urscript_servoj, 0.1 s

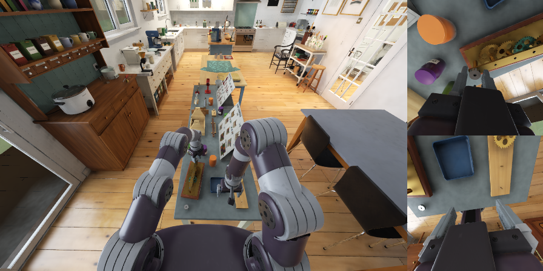R joints -12 23 28 123 0 6 12, 325 -131 133, 0 0 -100, 0 -100 0, 94. L joints -15 70 -2 65 0 47 -116, 575 49 103, 0 0 -100, -75 66 0, 35. Torso joints 802. Base. Camera 26 0 861, 72 0 -70, 0 -100 0
servoj([-0.2174, 0.4010, 0.4927, 2.1471, 0.0012, 0.1008, 0.2162]) # right
rq_move(0) # right
servoj([-0.2658, 1.2255, -0.0424, 1.1378, -0.0007, 0.8163, -2.0309]) # left
rq_move(160) # left
set_torso([0.802])
set_base([0.000, 0.000, 0.0000])

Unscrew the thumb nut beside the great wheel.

servoj([-0.2662, 1.2283, -0.0438, 1.1338, -0.0006, 0.8202, -2.0313]) # left
rq_move(198) # left
set_base([0.000, 0.000, 0.0002])
